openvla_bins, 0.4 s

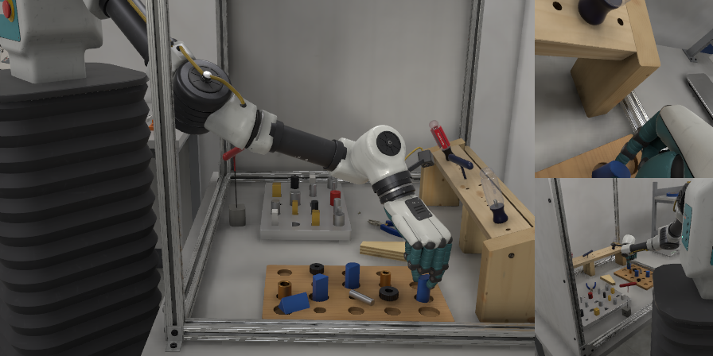R 258 164 1020, 0 95 32, 59 26 -77, 3, tips 15 33 124, 16 60 126, 6 44 69, -10 40 61, -20 40 55. Base. Camera 1315, -1 -95 -32

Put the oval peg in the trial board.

128 111 122 128 128 128 0 128 128 128 128 128 128 128 128 126 128 128 127 128 129 127 128 128 128
